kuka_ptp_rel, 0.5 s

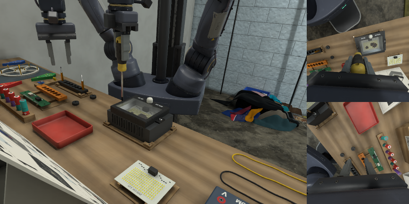R joints 25 15 41 96 -29 80 -23, 424 -229 973, 0 0 -100, 72 -70 -1, 39. L joints -15 33 37 77 -32 92 -164, 430 5 1022, 0 0 -100, 61 80 0, 33. Torso joints 405. Base. Camera 978 285 1163, -86 -27 -43, -32 94 5

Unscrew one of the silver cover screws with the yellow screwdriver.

R: PTP_REL {A1 -0.03, A2 0.08, A3 -0.01, A4 -0.08, A5 -0.04, A6 0.04, A7 0.01}
L: PTP_REL {A1 -1.11, A2 -0.38, A3 -2.92, A4 1.56, A5 1.08, A6 -2.39, A7 11.51}
L: GRIP(0.0)
